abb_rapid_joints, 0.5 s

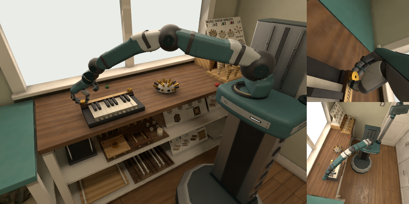R joints 42 69 50 21 -24, 635 -526 71, -10 -24 -97, 92 -40 0, 20, tips 15 29 124, 24 63 125, 6 64 125. Torso joints 648. Base. Camera 715 357 574, -42 -73 -54, -87 50 0
MoveAbsJ [42.5,69.4,49.5,21.5,-24.1], vmax, fine, tool0;
g_MoveTo 20.2;
Set_thumb [14.8,28.6,124.1];
Set_index [23.8,63.4,125.4];
Set_middle [6.4,64.1,125.1];
Set_torso [647.6];
Set_base [0.0,0.0,0.0];

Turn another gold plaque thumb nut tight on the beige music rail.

MoveAbsJ [43.2,70.6,46.5,25.0,-12.4], vmax, fine, tool0;
g_MoveTo 3.1;
Set_thumb [20.0,65.8,107.6];
Set_index [20.6,44.1,118.0];
Set_middle [5.5,45.0,116.7];
